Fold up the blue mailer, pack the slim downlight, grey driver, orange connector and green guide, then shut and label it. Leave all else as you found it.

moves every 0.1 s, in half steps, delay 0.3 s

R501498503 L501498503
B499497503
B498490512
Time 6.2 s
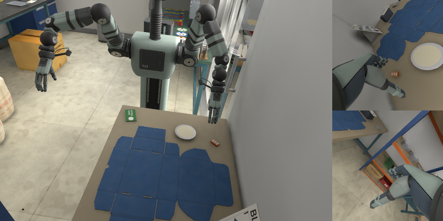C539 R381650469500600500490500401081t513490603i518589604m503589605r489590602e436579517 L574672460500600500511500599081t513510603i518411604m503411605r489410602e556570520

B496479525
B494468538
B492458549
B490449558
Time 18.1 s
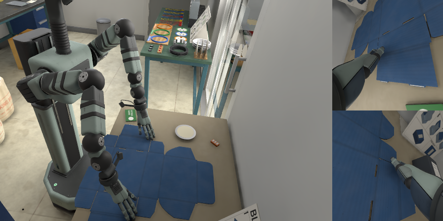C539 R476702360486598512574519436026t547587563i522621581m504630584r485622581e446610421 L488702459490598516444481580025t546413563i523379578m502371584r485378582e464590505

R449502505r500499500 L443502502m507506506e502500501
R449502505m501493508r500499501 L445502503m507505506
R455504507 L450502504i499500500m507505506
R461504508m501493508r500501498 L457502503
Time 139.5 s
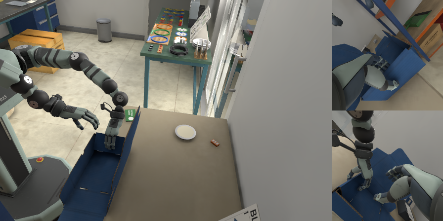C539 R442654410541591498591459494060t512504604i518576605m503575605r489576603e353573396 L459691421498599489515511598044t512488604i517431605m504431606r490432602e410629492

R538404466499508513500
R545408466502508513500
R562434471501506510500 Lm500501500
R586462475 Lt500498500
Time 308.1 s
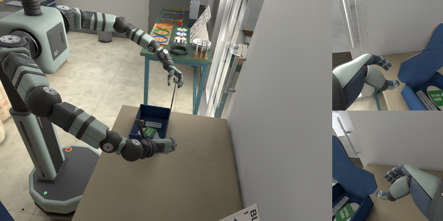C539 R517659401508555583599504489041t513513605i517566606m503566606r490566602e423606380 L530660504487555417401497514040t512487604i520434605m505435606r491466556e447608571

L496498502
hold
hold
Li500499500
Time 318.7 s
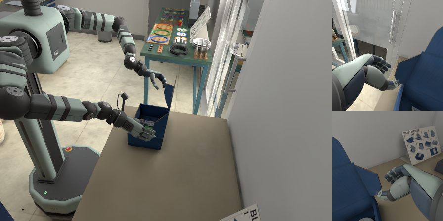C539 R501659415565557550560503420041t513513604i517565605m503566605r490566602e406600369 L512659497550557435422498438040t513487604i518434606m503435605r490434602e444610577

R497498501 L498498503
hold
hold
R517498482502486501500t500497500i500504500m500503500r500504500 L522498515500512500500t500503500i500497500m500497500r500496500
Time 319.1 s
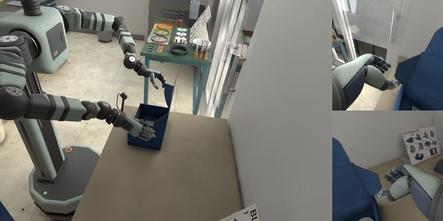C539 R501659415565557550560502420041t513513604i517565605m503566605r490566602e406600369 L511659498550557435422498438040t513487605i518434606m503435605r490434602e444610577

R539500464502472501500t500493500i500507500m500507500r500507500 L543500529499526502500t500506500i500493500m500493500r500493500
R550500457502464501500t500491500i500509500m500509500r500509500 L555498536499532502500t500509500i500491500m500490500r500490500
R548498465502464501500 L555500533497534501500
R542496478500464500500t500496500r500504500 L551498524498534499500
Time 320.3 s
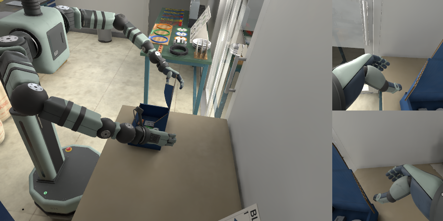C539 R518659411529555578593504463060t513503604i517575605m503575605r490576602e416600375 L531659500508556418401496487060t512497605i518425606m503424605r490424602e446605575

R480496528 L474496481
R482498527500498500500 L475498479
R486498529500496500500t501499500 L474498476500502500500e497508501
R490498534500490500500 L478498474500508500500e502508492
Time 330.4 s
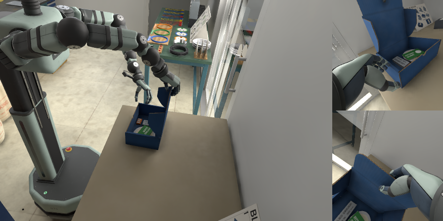C539 R522637455499596526599505484008t513528605i518548606m503548605r490548602e439566415 L487683494487581442408512537049t513492605i518430605m503429605r490429602e441608582

Rt501508498i500495498m500498499r500498499
Rt502518492i499489495m501496497r500497498
Rt504527486i498485492m501493495r501495498
Ri498485492 Li499499500
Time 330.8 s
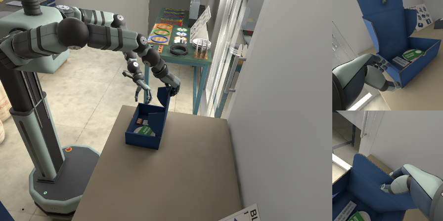C539 R522637455499596526599505484000t512531605i518544606m503544606r489544603e439566415 L487683494487581442408513537049t513492605i518430606m503429605r490429602e441608582

Rt504527486i498484493m500492496 Li499498499
R498498496
hold
Ri499483492
R498498496 Li500499500
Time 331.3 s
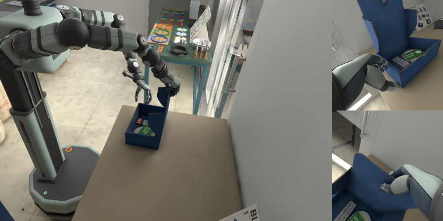C539 R522637455499596526599505484000t513533604i519542605m504543605r490543603e439566415 L487683494487581442408513537049t513492605i518430606m503429605r490429602e441608582

hold
hold
R494498499496500486500 Li500500501
R491498500494500469500
R491498500496500463500e490506469 Li500501501
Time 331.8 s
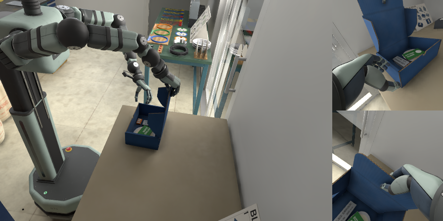C539 R522637455499596526599505484000t513533604i516542605m503543605r490543603e439566414 L487683494487581442408512538050t513492605i518428605m503429605r490429602e441608582

R491500500496500463500e492510473
R491500500494500462500e496510479
R490500501495500460500 Li499501500
R487502502495500460500
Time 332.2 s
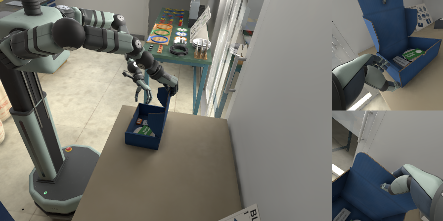C539 R521637455518596523598485484000t513533604i516543606m503543605r490543602e436566408 L487683494487581442408512537050t513492605i518428606m503429605r490429602e441608582

R486502501494500462500 Li499501499
R486504501494500462500
R487504502495502460500 Li500502499
R487506502493502459500
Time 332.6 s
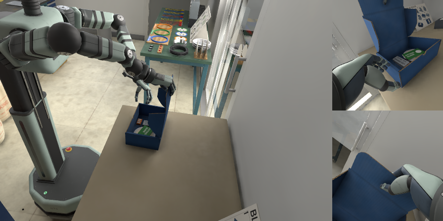C539 R520637455544588519590458486000t513533604i516543606m503542605r490542602e436568405 L487683494487581442408512537050t513492605i518428606m503429605r490429602e441608582

R487508502493500459500 Li500503500
R487510502493500459500
R488510500495502460500t503527486m501494497 Li500503501
R489510499493502459500
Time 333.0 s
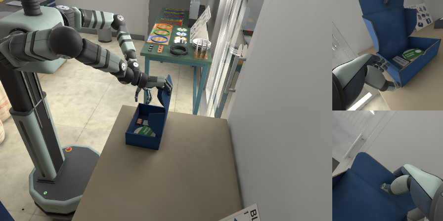C539 R518638455566574515575435488000t513532604i516542605m503542605r490542602e438569409 L487683494487581442408512537050t513492605i518428605m503429605r490429602e441608582

R491510500493500459500
R491510500493500459500 Li500503500
R492510502494500462500
R495506502497500473500
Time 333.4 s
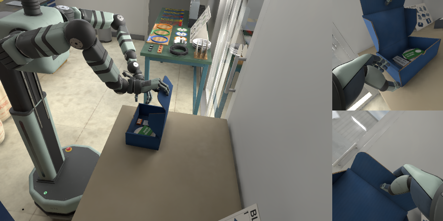C539 R516639455581557512558419490000t513533604i516542605m504542605r490542602e443569425 L487683494487581442408512537050t513492605i518429605m503429605r490429602e441608582

hold
R498498499
hold
R498498499t502526488i500484493 Li499501500
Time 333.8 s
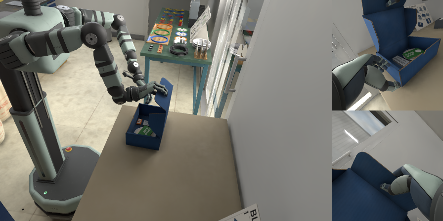C539 R515640455592537511537407494000t513532604i516542605m504542605r490542602e446578443 L487683494487581442408512538049t513492605i518430605m503429605r490429602e441608582

R497502498t501524489i500486493m500495497
R494506499t501522490i500486494
R493510501t501521491i500488495m500496498
R493514501t501520492
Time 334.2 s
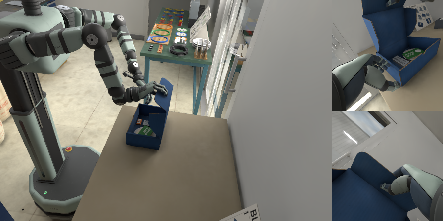C539 R515640456593536511537407494000t513532604i516542606m504542605r490542602e446578444 L487683494487581442408512538049t513492605i518430605m503429605r490429602e441608582

R494516499500498500500t500519492r500496498
R496518500t500518492i496489495
R497522501t500517493 Li501501500
R497524501i496488495m500494497
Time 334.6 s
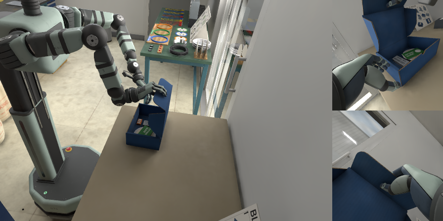C539 R514641455593534511535407494000t513533604i521543606m504544606r490543603e446579445 L486683494487581443408512538050t513492605i517429605m503429605r490429602e441608582

R498526499t500515494i499485494m500492496r501493497
R498526499t501514494
hold
hold
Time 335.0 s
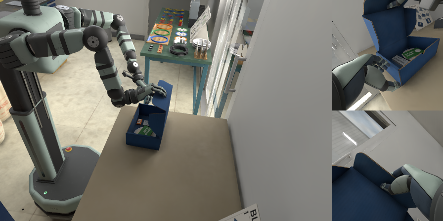C539 R514643456594534511534406494000t512535604i516545606m503545606r489545603e446581445 L486683494487581443408512538050t513492605i518429605m503429605r490429602e441608582

Li500501501
hold
Rt502517493m501493497r502493497
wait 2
R498508496 Li500500499
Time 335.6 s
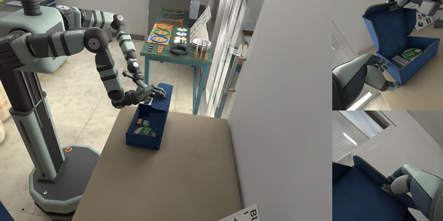C539 R514644456594533511534406495000t511533604i514543606m503545606r488545603e447583445 L486683494487581443408512538049t513492605i518430606m503429605r490429602e441608582

R498502496
R499498497
R499494497
R499492497502500508500 Li500499500
R500492496503500515500
R500494496504500518500
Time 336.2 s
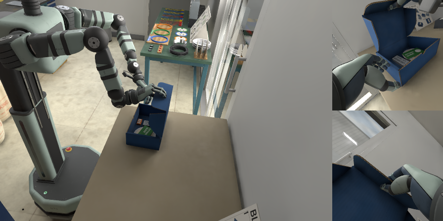C539 R514643456593534511535406495000t511532604i515543605m503544605r489544603e446581445 L487683494487581443408512538049t513492605i518430605m503429605r490429602e441608582

R502492497504500518500
R502494497503500520500
R502492497504500518500t501513495i502490496m500497498r501496498
R502492497505500516500t500505499i501497499m500499500r500499500
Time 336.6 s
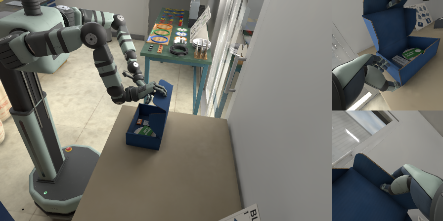C539 R515641456590543512543410493000t512532604i514543605m503543605r489543603e445575440 L487683494487581443408512538049t513492605i518430605m503429605r490429602e441608582

R502492497504500514500t500499500i499500500m500501500r500501500 Li500499501
R499496497502500513500i499501500
R498496499500500512500t500499500m500501500r500501500 L497498498
R498496499501500510500i499501500m500501500r500501500e494504450 L498492496i500498500
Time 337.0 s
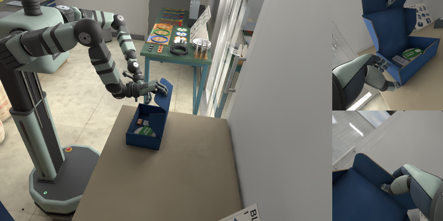C539 R515640456585552512553416491000t512532604i516543606m503543605r489543603e444571432 L487683494487581443408512538049t513492605i518430605m503429605r490429602e441608582

R499496497503500511500t500497500i499505500m500503500r500503500 L498484496
R498496499503498511500t501494500i499511499m500508500r500508499 L498486492
R494492499501498510500t501500500i500507499m500501500r500502500 L497496489i500501500
R476474502502500513500t501498500i501508499m500502500r500504500 L496504491
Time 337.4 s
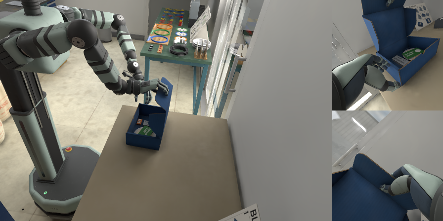C539 R516639456580559513560421490002t511530605i515543606m503545606r489545603e442569423 L486683494487581443408512538050t513492605i517429606m503429605r490429602e441608582

R459456504505500516500t500496500i502505500m500504500r501505500 L497508498
R450446506504500518500t500492499i502506500m501509499r501508500 L496508500
R450448506502500517500t500490500i502507500m500511500r501510500 L496510500
R465464501500500512500t500489500i502510500m500511500r500510500 Li500501499
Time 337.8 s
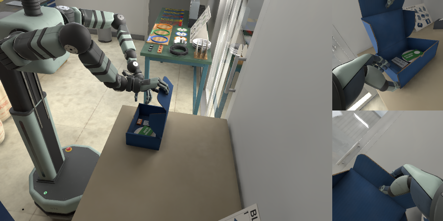C539 R514638456574565514567426489011t512527605i514551605m503549606r489549603e439569412 L486682492487581443408512538050t513492605i518429606m503429605r490429602e442607582

R485482498t500491500i501509500m500508500r500509500
R499496502t500495500m500505500
Rt500499500 Li499502500
hold
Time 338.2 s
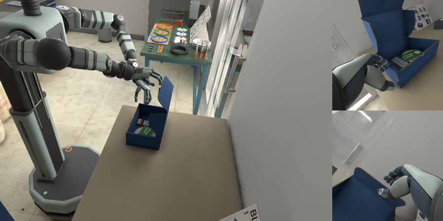C539 R504628457567573515575434488031t512517605i517560605m503561606r490560603e431574393 L486682492488581442408513537050t513492605i518428605m503429605r490429602e442608581

Li498501501
R505494498501500503500t501498500i500502500m500502500r500502500 Li498502501
R528484495503500515500t501495500i500505500m500505500r500505500
R550474489505500528500t500494500i500505500m500506500r500506500 Li498502500
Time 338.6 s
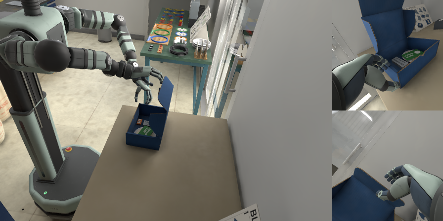C539 R504628457566573515575435488040t512513605i517566605m503565605r490566603e431575393 L487683492487581442408513537050t513492605i519429605m503429605r490429602e442608581

R557470484505500532500
R556472486505500535500t500498500 Li498502500
R548486488505500535500
R539500492505500535500e520498530
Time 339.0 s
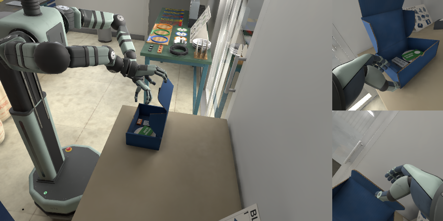C539 R511624456556581517583446487050t513508605i517570605m503571605r490571603e431574393 L487682492488581442408513537050t513492605i518429605m503429605r490429602e442608581

R532514493505500535500
R528522495505500535500 Li498502500
R525526496505500535500
R520526497506500531500
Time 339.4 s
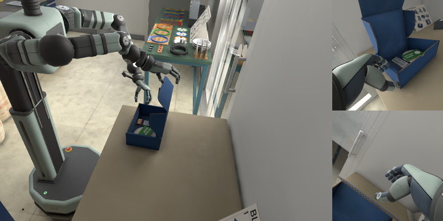C539 R520622454537591520593466485052t513507605i517571605m503572605r490572603e433572397 L487682492488580442408513537050t513492605i518429605m503429605r490429602e442608581

R503526499504500518500
R487526502
R478526502499500502500
R479526500499500502500 L496510500503500502500
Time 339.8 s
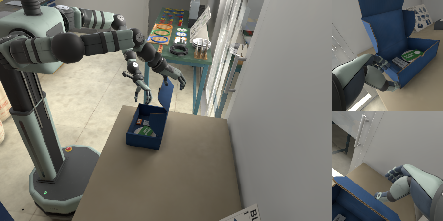C539 R524628453513596524598490484052t513507605i517571605m503572605r490572603e438573406 L487682492488580442408513537050t513492605i517430605m503429605r490429602e442608581

R483526502500500504500
R482530504501500507500
R483532502501500510500
R481532501503500511500t500502500i500498500m500497500r500498500 Li499501500
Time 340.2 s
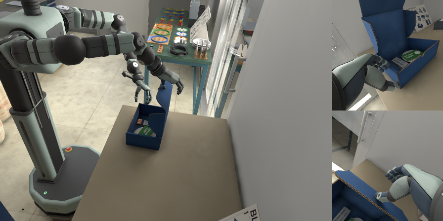C539 R521633453510596524599494484052t513508605i517571605m503572605r490572603e438575405 L487682492488581442408513537050t513492605i517430605m503429605r490429602e442608581

R477532501502500508500t500504500i500497500m500499500r500497500
R470530504t500510499i500494500m500497499
R463526504t499500500i501500500m500499500
R459526504498500495500t499497500i500501500e492516477
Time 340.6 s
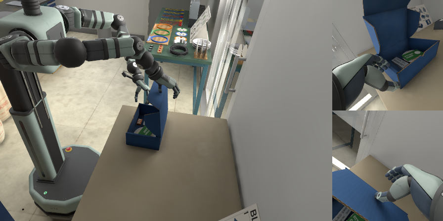C539 R517640454503597526599501484049t513509605i517570605m503570605r490571603e439577404 L487682492488581442408513537049t513492605i517430605m503429605r490429602e442608581

R457528503499500490500t498493500e492520474
R456530505498500487500t498494500e490520473
R454530504497500485500
R456532505496500482500
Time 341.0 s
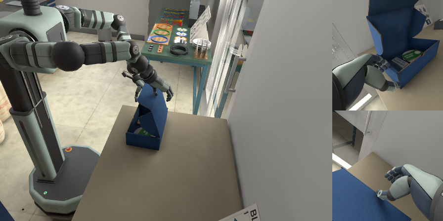C539 R510645455504597525599500484045t514512604i518568605m503569605r490569603e437580399 L487682492488581442408513537050t513492605i518429605m503429605r490429602e442608581

R460532505496500479500
R463532504496500479500t498502501
R469532503498500478500
R474532501498500478500t498505501
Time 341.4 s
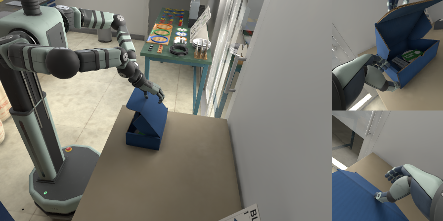C539 R502650457513596524598490484050t514506604i517569605m503569605r490569603e435582396 L487682492488581442408513537050t513492605i518429605m503429605r490429602e442608581

R474532501497500477500t498507500
R477526501497500480500t498509500 Li499502501
R487518499t498511500
R499506497498502495500t498511499
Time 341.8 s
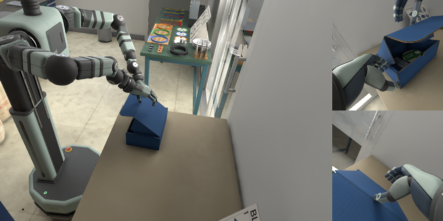C539 R495657458528593522596475485054t513503605i517569605m503569605r490569603e434588393 L487682492488581442408513537050t513492605i518429605m503429605r490429602e442608581

R504502498t498511499
hold
L495508502i498503499
R505494498
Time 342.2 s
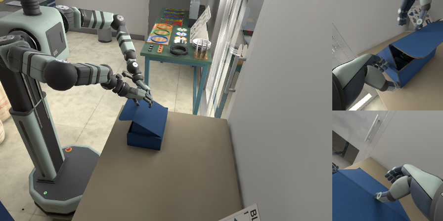C539 R492660458534592521594469485048t512509605i517569605m503569605r490569603e434590392 L487682492488581442408513537050t513492605i518428606m503429605r490429602e442608581

R520478497t501504500
R531462497 Li499503500
R536456497t502502500
R537458496t502500500
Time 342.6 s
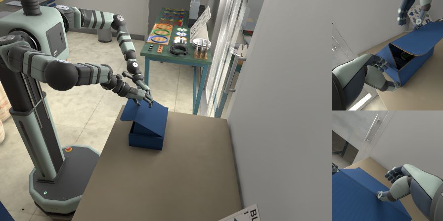C539 R493659458534592521594468485045t511512604i517569605m503569605r490569603e434589393 L486683492488581442408513537050t513492605i517429605m503429605r490429602e442608581

R541460496t502500500e502488505 Li500501500
R544466495t502499500e503492506
R546470496e506494510 Li501501500
R545468498t502500501
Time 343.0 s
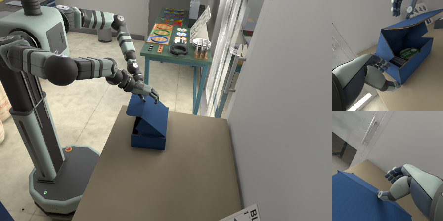C539 R500651457535591521593468485043t511513604i517569605m503569605r490569603e434585393 L486683492487581443408512537049t513492605i516430605m503429605r490429602e442608581

R531456499500498500500
R511448501498492499500t501500500 Li501500500
R480460503493480501500t499499500
R459480507488470505500
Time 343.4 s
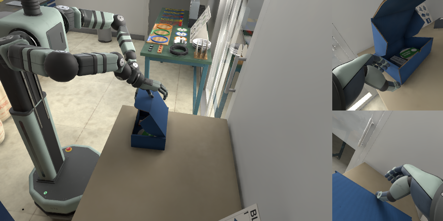C539 R509645456535592520594468485046t513511604i517569605m503569605r490569603e435583395 L486683492487581443408512537049t513492605i517430605m503429605r490429602e442608581

R449492508487464506500
R447496509487462506500
R447496509487462506500t500499500
R447496512487464506500e483498481
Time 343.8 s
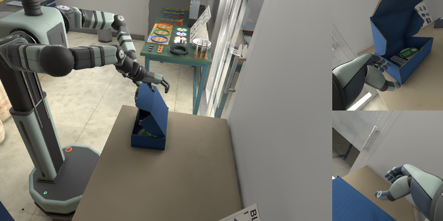C539 R507637457530593520595469498046t513511605i517569605m503569605r490569603e432578393 L486683492487581443408512537049t513492605i518430605m503429605r490429602e442608581

R447496512487464506500
R446496511487462506500 Li500500501
R446494511487462506500
R446496511487464506500 Li500499500
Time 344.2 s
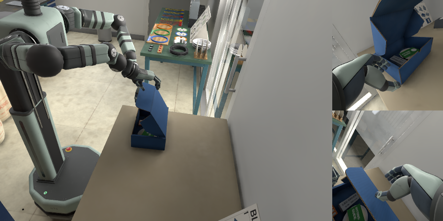C539 R497637459521596518593475527047t513510605i517569605m503569605r490569603e427576387 L486683492487581443408512538049t513492605i518430605m503429605r490429602e442608581

R447496512487464506500
R447496512487462506500
R446494511487462506500 Li499499500
R451496509487468506500
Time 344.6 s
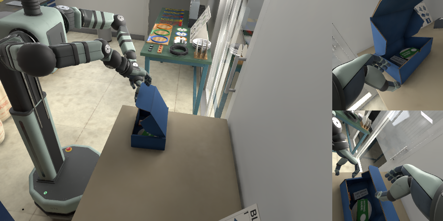C539 R485636462512598513583482553047t513510605i517569605m503569605r490569603e423574385 L486683492487581443408512538049t513492605i518430606m503429605r490429602e442608581

R471498507493482505500
R489500503497494501500
hold
Li500499500
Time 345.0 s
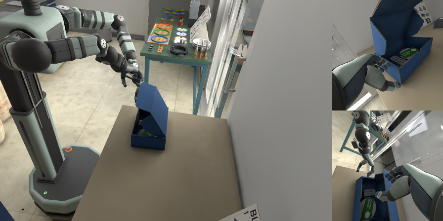C539 R475635464505600506567492574047t513510605i517569605m503569605r490569603e422571385 L486683492487581443408512538049t513492605i517430605m503429605r490429602e442608581

hold
hold
R500500500
hold
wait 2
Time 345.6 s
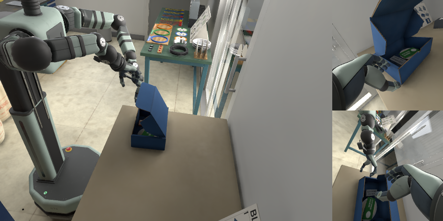C539 R473635464505600505565493575047t513510605i517569605m503569605r490569603e422570385 L486683492487581443408512538049t513492605i517430605m503429605r490429602e442608581

Rt507504500i501505500m500501500
Rt530519497i502519497m500510501r499506500 Li500498500
Rt544539485i503537489m500530499r499516499
Rt537554470i504539482m500545490r497536492
Rt508559462i503530481m501546480r497540485
